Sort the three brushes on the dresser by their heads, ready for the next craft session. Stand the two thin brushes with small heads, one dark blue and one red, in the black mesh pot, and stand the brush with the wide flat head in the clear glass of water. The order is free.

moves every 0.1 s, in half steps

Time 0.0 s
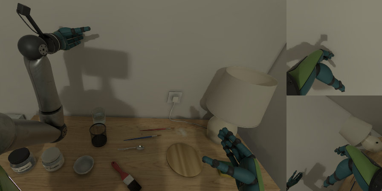C534 R556579312428481566569487571096t515488623i521606624m504606625r487607622l472604602e537633199 L440533410574482564560475424096t515512623i521394624m504394625r487393622l472396602e418619352

hold
Lm500502500
Li498500500m500519499r500511501l500502501
Li496500500m500544485r500542494l502524507
Li495500500m502555462r502563467l506554496
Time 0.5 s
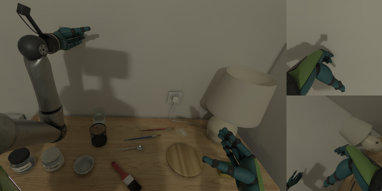C534 R556579312428481566569487571096t515488623i521606624m504606625r487607622l472604602e537633199 L440533410574482564560475424086t515512623i518395624m504428617r487423620l473411608e418619352

Lm502541456r503551448l507561468
Li498500500m502518469l505539455
Ll501511465
Lm500501494l500500486
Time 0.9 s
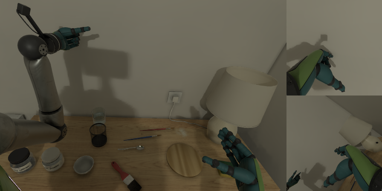C534 R556579312428481566569487571096t515488623i521606624m504606625r487607622l472604602e537633199 L440533410574482564560475424071t515512623i516395624m506457579r490461571l478462564e418619352

Li500501500m500500495r500499495l500499493
L510504497501502506500t500494501i500506501
L524510496503508512500t500489501i500511501
L535516493504512520500t500488501i500514498
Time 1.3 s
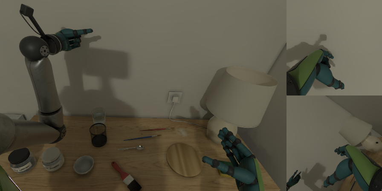C534 R556579312428481566569487571096t515488623i521606624m504606625r487607622l472604602e537633199 L443535410578486561558480421058t515504624i516404625m506457574r490460566l478461559e417620351

L547524488505516528500t500489499i499514492
L553530487507518529500t500489494i500514485
L555534489507518529500t500487485i501512485
L557538489507518531500t500489484i501510491e467508489
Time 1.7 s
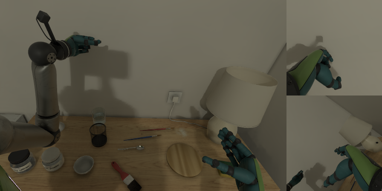C534 R556579312428481566569487571096t515488623i521606624m504606625r487607622l472604602e537633199 L455542407586502550550497414032t516488615i516423609m506457574r490460566l478461559e412622349

L557542489507518531500t501491488i501508497e465506489
L553546487505518530500t501491495i500504500e469506487
L553550483505518530500t500497499i500503500
L554554481507518531500t500496500
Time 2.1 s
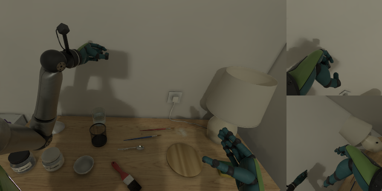C534 R556579312428481566569487571096t515488623i521606624m504606625r487607622l472604602e537633199 L467553403590521539537512408021t516480607i517429608m506457574r490460566l478461559e405624346

L554558481507518531500
L552564479505518530500t500501499
L548570473505520530500t501497498i501505498m500500499r500500499
L545572470507520529500t501499500i500500499m500500501r500500499e464504481
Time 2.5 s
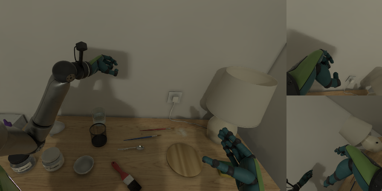C534 R556579312428481566569487571096t515488623i521606624m504606625r487607622l472604602e537633199 L478569397587540527519523405018t517477606i517432607m506457574r490460566l478461559e400625342

L545578466507518531500t500497500i500502499m500500499e464502483
L539580466505518530500t500500501i500497501m500500501r500500501
L535582465505518530500
L532588461507518531500
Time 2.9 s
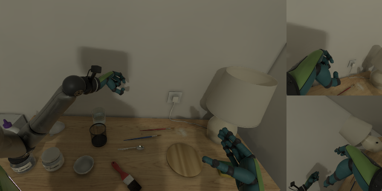C534 R556579312428481566569487571096t515488623i521606624m504606625r487607622l472604602e537633199 L486587389579559519500530405018t517476607i517430608m506457574r490460566l478461559e393626338

L530588455507518529500
L524588454505516528500e472500483
L520588452505516530500
L516584452507518529500
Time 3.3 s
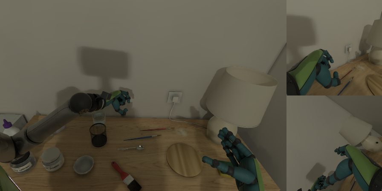C534 R556579312428481566569487571096t515488623i521606624m504606625r487607622l472604602e537633199 L491607379565575513481533407018t517477607i517429608m506457575r490460567l478461559e387627334

L511582451507518528500
L507584447505516528500
L503584445505516530500
L499584446505518530500e481496490
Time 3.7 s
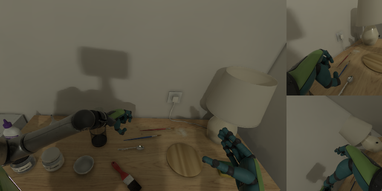C534 R556579312428481566569487571096t515488623i521606624m504606625r487607622l472604602e537633199 L491625367549587509462531413018t517477607i517429608m506457575r490460567l478461559e383627330

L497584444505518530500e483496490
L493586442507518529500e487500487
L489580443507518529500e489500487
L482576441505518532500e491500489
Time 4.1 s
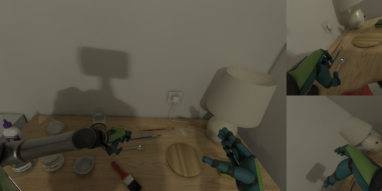C534 R556579312428481566569487571096t515488623i521606624m504606625r487607622l472604602e537633199 L488644355529595508444524421018t517477607i517429608m506457575r490460567l478461559e379627327

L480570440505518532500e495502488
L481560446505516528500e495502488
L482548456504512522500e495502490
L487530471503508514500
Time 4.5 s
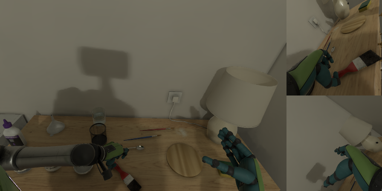C534 R556579312428481566569487571096t515488623i521606624m504606625r487607622l472604602e537633199 L484656344512599510432515428018t517477607i517429608m506457575r490460567l478461559e378627324

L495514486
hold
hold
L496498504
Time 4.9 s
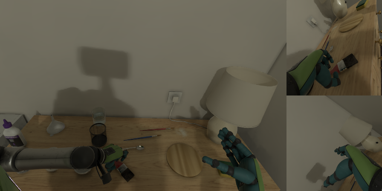C534 R556579312428481566569487571096t515488623i521606624m504606625r487607622l472604602e537633199 L483657343511599510432515429018t517477607i517429608m506457575r490460567l478461559e378628324

L486500517
L473502533
L468500539
L468500539
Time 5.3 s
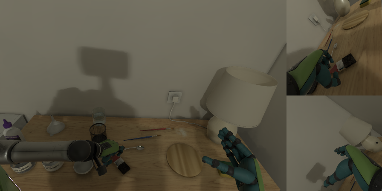C534 R556579312428481566569487571096t515488623i521606624m504606625r487607622l472604602e537633199 L478657350511599510432514429018t517477607i517429608m506457575r490460567l478461559e372622327

L480500524
hold
hold
hold
L490500517508502503500
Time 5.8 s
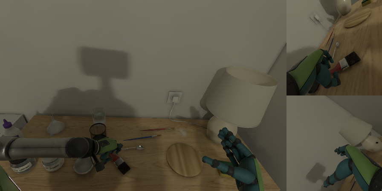C534 R556579312428481566569487571096t515488623i521606624m504606625r487607622l472604602e537633199 L476657352511599510432514429018t517477607i517429608m506457575r490460567l478461559e370620328

L479498534517502506500
L474498539519502506500
L475500536517500506500
L484500524511500505500
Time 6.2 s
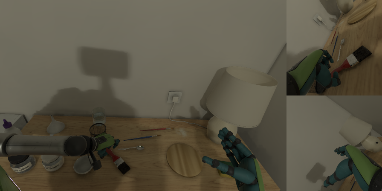C534 R556579312428481566569487571096t515488623i521606624m504606625r487607622l472604602e537633199 L471656360506597522430520431018t517477607i517429608m506457575r490460567l478461559e366616330

hold
hold
hold
L502510498
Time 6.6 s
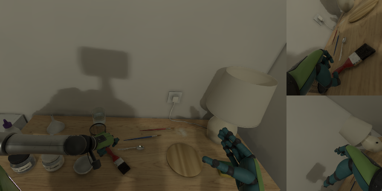C534 R556579312428481566569487571096t515488623i521606624m504606625r487607622l472604602e537633199 L470656361505597524430521432018t517477607i517429608m506457575r490460567l478461559e366615330

L502522498
L500532500e501504494
L500534500
L502528500
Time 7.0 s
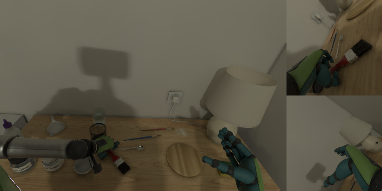C534 R556579312428481566569487571096t515488623i521606624m504606625r487607622l472604602e537633199 L470663361505597524430520432018t517477607i517429608m506457575r490460567l478461559e366617329

L500518498
L500510500
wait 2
Lt501498500i500503500
Lt501495500i500505500
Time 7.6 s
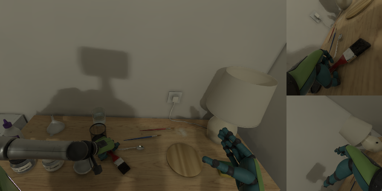C534 R556579312428481566569487571096t515488623i521606624m504606625r487607622l472604602e537633199 L471664361505597523430520432018t517476606i517429608m506457575r490460567l478461559e366617328

Li500505500
Li500505500
Li500505500
Li501505500
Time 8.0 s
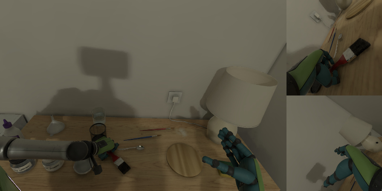C534 R556579312428481566569487571096t515488623i521606624m504606625r487607622l472604602e537633199 L471665361505597523430520432011t517472606i517435608m506457574r490460567l478461559e366617328

Lt501497500i501505500
Lt501496500i501505500
Lt500496500i499499500
Lt500499499i500502498m500500499r500500499
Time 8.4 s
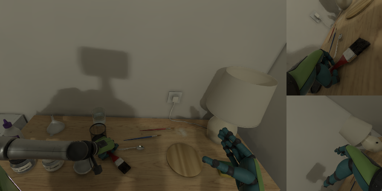C534 R556579312428481566569487571096t515488623i521606624m504606625r487607622l472604602e537633199 L471665361505597524430520432007t518470607i518439608m506457574r490460567l478461559e366617328

Lt500497498i501505497m500500497r500500497l501499498
Lt500497498i501507497
Lt500495498i501508497m500500497r500500497l501500497
L500496500m500500497r500500497l500500498
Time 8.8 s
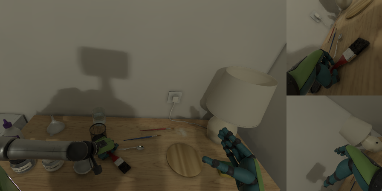C534 R556579312428481566569487571096t515488623i521606624m504606625r487607622l472604602e537633199 L471665361505597524430520432006t518469606i518439608m506457572r490460564l479460557e366617328

L498488500t501494497i502509496m500500497r500500497l500500498
L500468502502502500500m500500497r500500497l500500498
L502448504t500496498i501507497m500500497r500500497l501499498
L505428510506502501500t499499499i500505497m500500497l500499498
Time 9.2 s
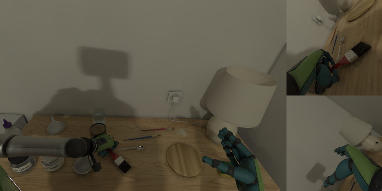C534 R556579312428481566569487571096t515488623i521606624m504606625r487607622l472604602e537633199 L471658362506597524429521433005t518469606i518439609m506457567r490460560l479460554e366616330

L508414517513506505500m500500497r500499498l500499498
L509408531519510506500m500499498e511470551
L510408545525514508500i501505497r499499499
L511408549527516510500
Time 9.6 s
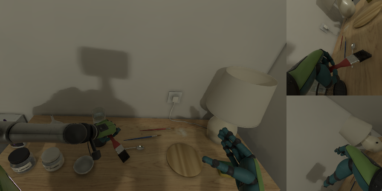C534 R556579312428481566569487571096t515488623i521606624m504606625r487607622l472604602e537633199 L473638369504593537423527441006t518469606i518439608m506456564r490459558l479459552e368610340

L510412545525514510500
L505444530517508506500
L501482510
L500498502i501506497r500499500
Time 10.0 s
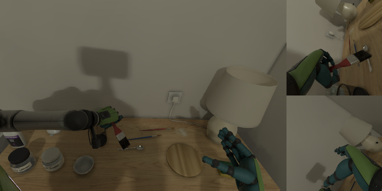C534 R556579312428481566569487571096t515488623i521606624m504606625r487607622l472604602e537633199 L474625375502587548418530450006t518469606i518439608m506456564r490459558l479459552e369605347

hold
Lr500499499
hold
L497494512502504500500
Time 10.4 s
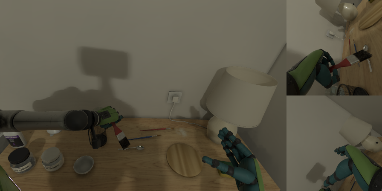C534 R556579312428481566569487571096t515488623i521606624m504606625r487607622l472604602e537633199 L474625376503587548418530451006t518469606i518439609m506456564r490458557l479459552e369605347

L491482535506508501500
L482474560511510505500
L475468579513512507500
L470462587517516506500t499498499e458386526
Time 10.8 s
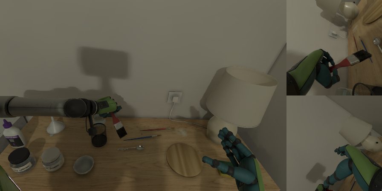C534 R556579312428481566569487571096t515488623i521606624m504606625r487607622l472604602e537633199 L471620388503584554414530459006t518469606i518439609m506456564r490458557l479459552e363592351

L468458589519520508500t499497499i502507496m500499499r500499499l500499499
L466460584521520508500t499496498i502508495
L465464576521520508500t499495498i502509495
L466468565521522508500t499495497i501510494m500500499r500500499e507326515
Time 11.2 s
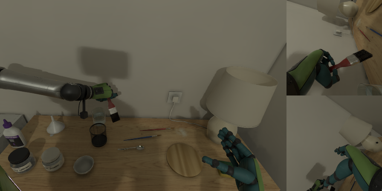C534 R556579312428481566569487571096t515488623i521606624m504606625r487607622l472604602e537633199 L463610408508573567407529480006t518469606i519439609m506455564r490457557l478458551e357560355

L465470558523524510500
L455470552525524512500
L452478541523524512500
L453482531523524512500
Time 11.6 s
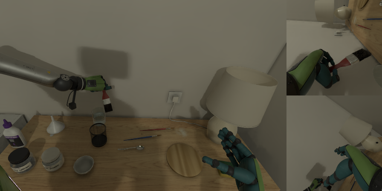C534 R556579312428481566569487571096t515488623i521606624m504606625r487607622l472604602e537633199 L454604419516561577403523502006t518468606i518439608m506455563r490457556l478458551e357539353

L458486518521522510500
L465492509519518508500e475504472
L468494505519516508500e478506476
L470496503517516506500e478510476
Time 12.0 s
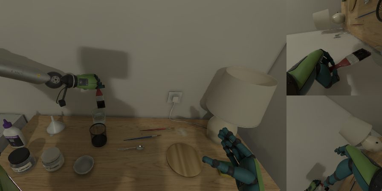C534 R556579312428481566569487571096t515488623i521606624m504606625r487607622l472604602e537633199 L446601421524551583403515519006t518468606i518439609m506455563r490457556l478458551e351540346

L474496500513514507500
L486498499507508505500
L496500500
hold
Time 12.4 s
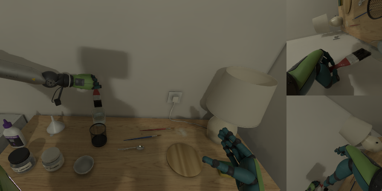C534 R556579312428481566569487571096t515488623i521606624m504606625r487607622l472604602e537633199 L444601421526548584404511524006t518468606i518439609m506455563r490457556l478458551e349540344

hold
L500516498502504504500
L500536496503506510500
L502554496501504508500
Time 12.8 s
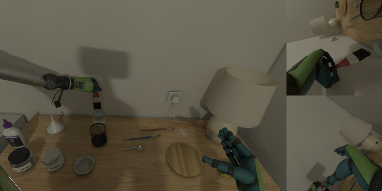C534 R556579312428481566569487571096t515488623i521606624m504606625r487607622l472604602e537633199 L444606421527548584404507527006t518468606i518439609m506455563r490457556l478458551e349541345

L504562496
L502564496
L499560494
L501556494
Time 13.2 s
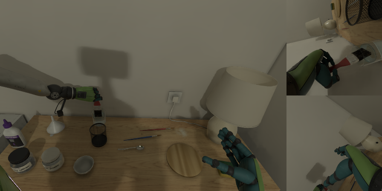C534 R556579312428481566569487571096t515488623i521606624m504606625r487607622l472604602e537633199 L444618420527548584404506527006t518468606i518439609m506455563r490457556l478458551e352547349

L502552496500500502500
L504542498
L502532500
L500518500
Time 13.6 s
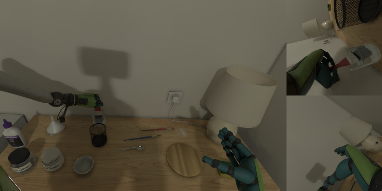C534 R556579312428481566569487571096t515488623i521606624m504606625r487607622l472604602e537633199 L444628419526548584404506527006t518468606i518439609m506455563r490457556l478458551e354553352

hold
L500500500
hold
Lt499497499i502508496
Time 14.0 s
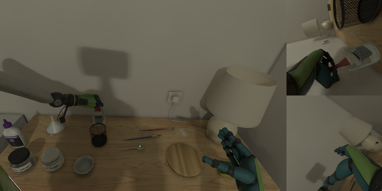C534 R556579312428481566569487571096t515488623i521606624m504606625r487607622l472604602e537633199 L445629419526548584404506527006t518468606i518439609m506455563r490457556l478458551e354553352

L500498500t500499500i501503499
Lt500501500i500499500
L500496502t500502500
L500496500t500503500i499498499
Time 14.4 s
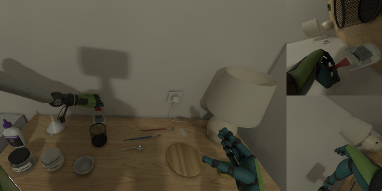C534 R556579312428481566569487571096t515488623i521606624m504606625r487607622l472604602e537633199 L445628419526548584404506527007t518469606i518438609m506455563r490457556l478458551e354553352

L497492494t500503500i500497500
L497488488t499505500i499493500m500501502r500501501l500501501
L496482480t499506500i499492499m500501505r500502504l500500503
L499478472t499504500i499495499m500502507l500501504
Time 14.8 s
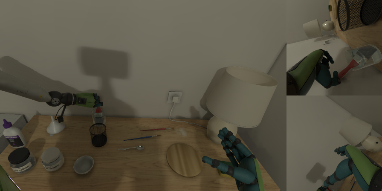C534 R556579312428481566569487571096t515488623i521606624m504606625r487607622l472604602e537633199 L444626417526548584404506527016t517475606i517432608m506456565r490458558l478459552e353550351

L514478458m500501507r500501507l501503504
L527482449m500500506l501502504
L532488451r500500504l501501504
L526494461r500500502
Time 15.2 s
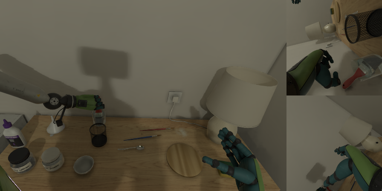C534 R556579312428481566569487571096t515488623i521606624m504606625r487607622l472604602e537633199 L449622406526548584404505527018t517476606i517430608m506456573r490459565l479461558e352547349

L516498478m500500501r500500502
Lm500500501l500500501
hold
hold
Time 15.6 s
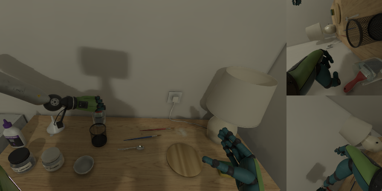C534 R556579312428481566569487571096t515488623i521606624m504606625r487607622l472604602e537633199 L450621404526548584404505527018t517476606i517430608m506456574r490460566l479461559e352547350

L520504498497492494500t500498500i500502500
L542508494493484491500t501492498i501508497m500500498r500500498l500500499
L555516491489478487500t500498500i500502499m501500500r500501500l501500500
L563520488487472485500t501492498i501507497m500500498r500500498l500500498
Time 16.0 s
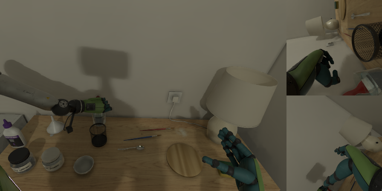C534 R556579312428481566569487571096t515488623i521606624m504606625r487607622l472604602e537633199 L460624403519552583402515513011t517472605i518434606m507457573r490460566l479461559e355555354

L569524487487470485500t500502501i500498501m500500501r500500501l500500501
L571524485487470485500t500499500i500502500m499500500r500499500l500499500
L569522485487470485500t500504501i499496502m500500502r500500501l500500501
L569520487486470483500m500500501e569582526
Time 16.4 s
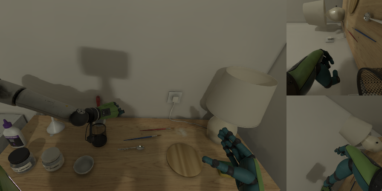C534 R556579312428481566569487571096t515488623i521606624m504606625r487607622l472604602e537633199 L474630400507559580404526489011t517472606i517434607m506457574r490460566l478461559e366576360

L567518490486472483500
L565518490486472483500
L559520490485470485500
L555518491485470485500
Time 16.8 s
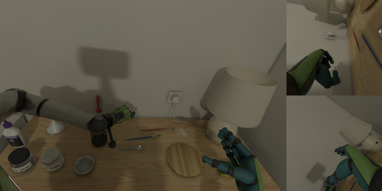C534 R556579312428481566569487571096t515488623i521606624m504606625r487607622l472604602e537633199 L487634397497568573413534464014t517473606i517432608m506457574r490460566l478461559e383592364

L551518491487470485500
L548518494488470483500
L545518492486470483500
L541518492487470485500
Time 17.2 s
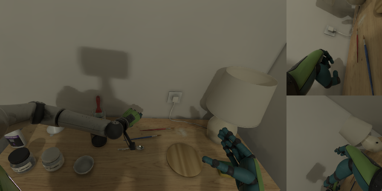C534 R556579312428481566569487571096t515488623i521606624m504606625r487607622l472604602e537633199 L497639395490576564429539442014t517473606i517432608m506457574r490460566l478461559e399605362

L539518492487470485500
L536518495487472485500e561530486
L532518497487472485500
L530518499486470483500
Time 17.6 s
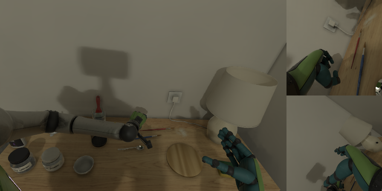C534 R556579312428481566569487571096t515488623i521606624m504606625r487607622l472604602e537633199 L504643394486583554446539426014t517473606i517432608m506457574r490460566l478461559e413613358

L528518497486470483500
L524518496487470485500
L524518496487472485500
L526518498487470485500
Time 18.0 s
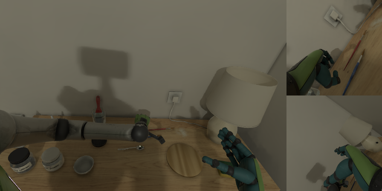C534 R556579312428481566569487571096t515488623i521606624m504606625r487607622l472604602e537633199 L509647392486590541469536412014t517473606i517432608m506457574r490460566l478461559e424618353

L526516498487470485500
L526516498486470483500e546508482
L524520500486470483500
L522520500485470485500
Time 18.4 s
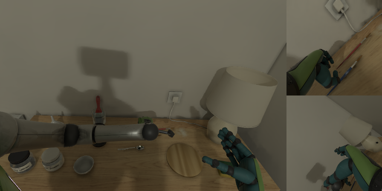C534 R556579312428481566569487571096t515488623i521606624m504606625r487607622l472604602e537633199 L515653391490596526498526403014t517473606i517432608m506457574r490460566l478461559e435620348

L524518498487472485500
L524518498487472485500
L520516498489476487500
L514512499491482489500
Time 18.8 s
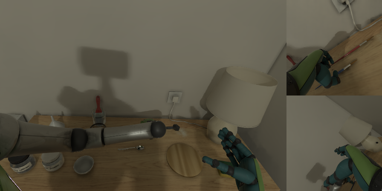C534 R556579312428481566569487571096t515488623i521606624m504606625r487607622l472604602e537633199 L520656390495599516517517403014t517473606i517432608m506457574r490460566l478461559e444621344

L506506499495490494500
hold
hold
L500500500
L500502500
